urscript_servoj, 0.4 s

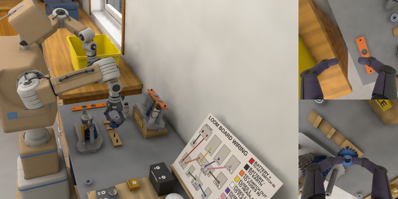R joints 106 4 -123 91 -57 15 -132, 398 -113 967, 1 1 -100, 62 -79 0, 18, tips 0 -19 130, 0 15 131. L joints 115 46 -125 110 -61 4 -138, 409 317 1009, 15 -6 -99, -34 -94 0, 45, tips 0 31 130, 0 -30 130. Torso joints 587. Base. Camera 42 -1302 1865, 36 78 -51, 92 -38 7
servoj([1.8579, 0.0784, -2.1541, 1.5906, -0.9934, 0.2573, -2.2995]) # right
rq_move(219) # right
set_thumb([0.000, -0.019, 0.130]) # right
set_index([0.000, 0.015, 0.131]) # right
servoj([2.0086, 0.7989, -2.1813, 1.9233, -1.0712, 0.0678, -2.4106]) # left
rq_move(164) # left
set_thumb([0.000, 0.031, 0.130]) # left
set_index([0.000, -0.030, 0.130]) # left
set_torso([0.587])
set_base([0.000, 0.000, 0.0000])

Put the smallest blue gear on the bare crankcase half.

servoj([1.9878, 0.0974, -1.9730, 1.9507, -1.0792, 0.2445, -2.0078]) # right
rq_move(250) # right
set_thumb([0.000, -0.003, 0.121]) # right
set_index([0.000, -0.007, 0.117]) # right
servoj([2.0082, 0.7980, -2.1814, 1.9221, -1.0709, 0.0675, -2.4109]) # left
rq_move(163) # left
set_index([0.000, -0.030, 0.131]) # left
set_base([0.000, 0.000, -0.0001])
